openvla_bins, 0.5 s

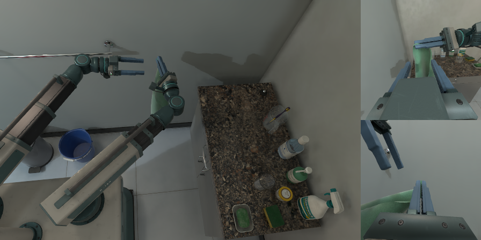R -93 -261 991, -32 -86 40, 60 -51 -61, 3. L -173 -236 1008, 97 -1 24, 12 89 -44, 56. Camera 2075, 7 -44 -90

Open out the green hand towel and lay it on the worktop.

128 128 128 128 128 128 1 128 128 128 128 128 128 177
